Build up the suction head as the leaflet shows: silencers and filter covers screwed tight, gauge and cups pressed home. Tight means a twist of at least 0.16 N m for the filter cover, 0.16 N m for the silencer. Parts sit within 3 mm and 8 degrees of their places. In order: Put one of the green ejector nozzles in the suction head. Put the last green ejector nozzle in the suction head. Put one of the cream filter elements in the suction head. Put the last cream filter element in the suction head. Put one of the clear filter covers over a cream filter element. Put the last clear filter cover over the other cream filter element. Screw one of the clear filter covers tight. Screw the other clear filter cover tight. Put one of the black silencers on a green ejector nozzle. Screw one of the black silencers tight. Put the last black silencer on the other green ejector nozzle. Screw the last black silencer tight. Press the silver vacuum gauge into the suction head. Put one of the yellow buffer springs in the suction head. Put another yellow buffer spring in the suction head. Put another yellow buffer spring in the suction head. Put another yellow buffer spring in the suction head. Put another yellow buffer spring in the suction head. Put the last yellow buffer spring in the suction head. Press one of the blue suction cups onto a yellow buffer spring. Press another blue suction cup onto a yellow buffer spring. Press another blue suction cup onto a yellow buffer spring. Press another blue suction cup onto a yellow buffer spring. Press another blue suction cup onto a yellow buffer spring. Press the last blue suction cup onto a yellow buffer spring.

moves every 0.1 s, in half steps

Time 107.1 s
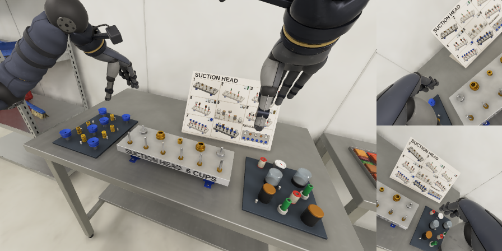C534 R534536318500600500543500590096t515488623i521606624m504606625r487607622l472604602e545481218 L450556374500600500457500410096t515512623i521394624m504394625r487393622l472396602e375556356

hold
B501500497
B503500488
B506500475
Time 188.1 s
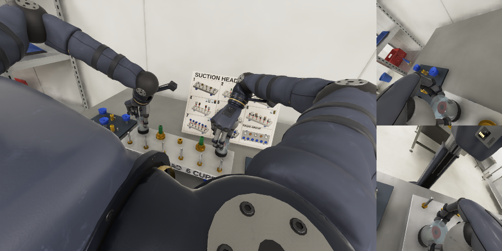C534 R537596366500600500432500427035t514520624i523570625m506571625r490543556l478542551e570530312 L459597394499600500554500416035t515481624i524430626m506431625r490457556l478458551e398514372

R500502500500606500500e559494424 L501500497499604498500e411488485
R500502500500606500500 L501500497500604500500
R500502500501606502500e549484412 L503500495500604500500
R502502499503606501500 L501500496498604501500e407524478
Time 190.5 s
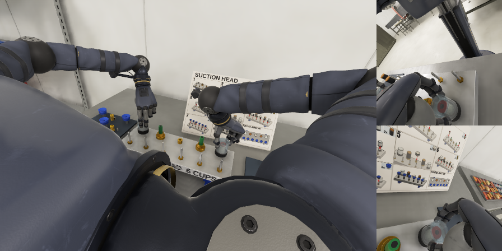C534 R537597366499600501591500541035t515521624i523571625m506571625r490543556l478542551e572520307 L459597393501600500478500598035t516480625i524430626m506430626r490457556l478458551e394536375

R499502498497606499500 L498500501501602502500
R499502498497606499500e453518551 L499500503501604502500e575488499
R499502498498598501500t501515497i499493499m500492498e455502542 L501500502501596502500t501486497i499509498m500508497
R499502498498562501500t500505499i500498499m500497499 L501500502501560502500t500495499i500503499m500503499
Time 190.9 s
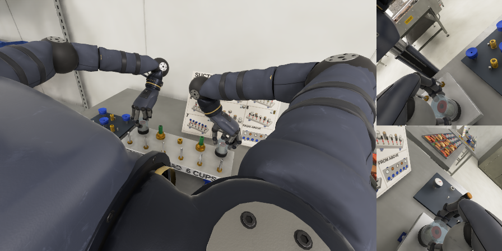C534 R537597366500600501594500466035t516521624i523571625m506571625r490543556l478542551e561521318 L459597393500600500550500586035t516480625i524430626m506430626r490457556l478458551e410534374

R500502500498524501500t500499500i500501500m500501500 Lt500501500i500499500m500499500
Rt500498500i500502500m500502500 Lt500502500i500498500m500498500
Rt500497500i500503500m500504500 Lt500503500i500497500m500497500
Rt500497500i500504500m500504500 Lt500504500i500496500m500496500
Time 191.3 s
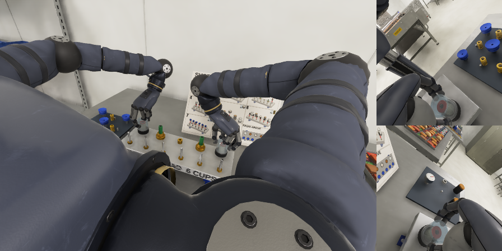C534 R537597366500600500590500456041t515518624i523573625m506574625r490543556l478542551e560521320 L459597393499600500558500581041t516483624i524427626m506427626r490457556l478458551e411533374

Rt500496500i500505500m500506500r500500503l501498502 Lt500505500i500493500m500492500r500502504l500501504
Rm500504500r500499504l501498505 Lt500502500i500495500m500494500r500501504l500501503
Ri500503500r500498507l500499504 Lr500502507l501502506
Rr500499504l500499503 Ll501500503
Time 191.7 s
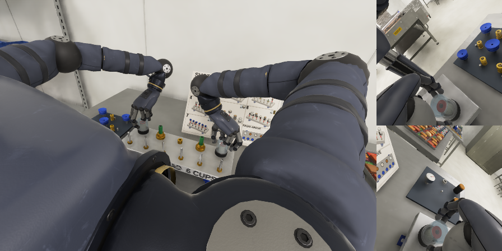C534 R537597366500600500590500456049t515514624i523578625m506579625r490541561l478540555e560521320 L459597394500600500558500581051t515486624i524421626m506420626r490459560l478460555e411533374

Rr500501503l500500502 Lm500501500r500500503l500500503
Rr500500502 Lr500500502l500500502
Rr500500502l501500502 Lr500500502
hold
Rt500501500r500500502l500500502 Lr500500502l501500501
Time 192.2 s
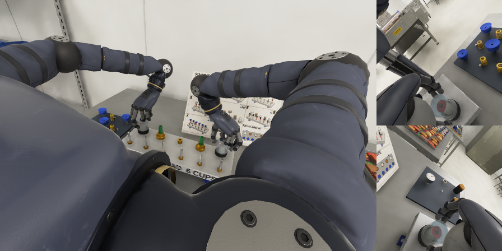C534 R537597366500600500590500456050t515514624i523579625m506579625r490541565l479539558e560521320 L459597394500600500558500581050t515486624i524421626m506421626r490459565l478460559e411533374

R499500498500492500500l500500502 L500500500500494500500r500500501
R500500500500450500500r500499501e510480486 L500500500500454500500l501501501
R501500502500406500500 L499500498500410500500
R498498501500384500500 L497500499499390498500
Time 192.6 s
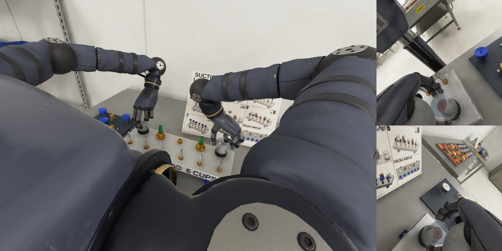C534 R537597366500600500600500502050t515514624i523579625m506579625r490540566l478539560e563518316 L459597393499600500518500598050t515486624i524421626m506421626r490460566l479461560e407535375

R497498499500382500500e553478437 L497500499499386498500e407502499
R499498498500382500500 L500498500500386500500
R499500498500382500500 L500498500500386500500
R499500498501382502500 L499500498501386497500
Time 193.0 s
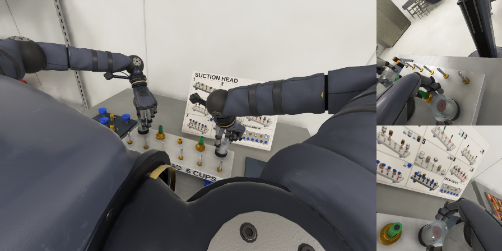C534 R536597366500600499561501579050t515514624i523579625m506579625r490540566l478539560e575516300 L459597394499600500438499578050t515486624i524421626m506421626r490460566l479461560e386536373

R499498498503386501500 L499498498501390497500e400476471
R499498498503402501500e541518419 L499496498499404498500
R502500499501418502500 L499498498499420498500
R503500501501424502500 L500500500501428497500e457466478
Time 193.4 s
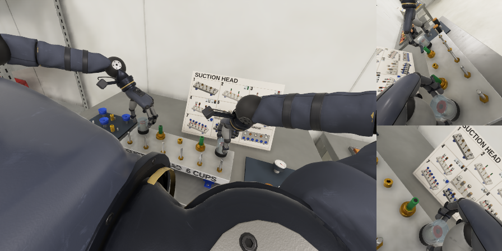C534 R536597366501600499502501600050t515514624i523579625m506579625r490540566l478539560e584519284 L459597393499600500404499528050t515486624i524421626m506421626r490460566l479461560e369531368

R501500502501432502500 L501498502501436497500
R501498502501442502500 L500498500499444498500
R503500501501446502500e508522491 L499500498500446500500e499450490
R503500501500446500500 L499500498500448500500e506450492
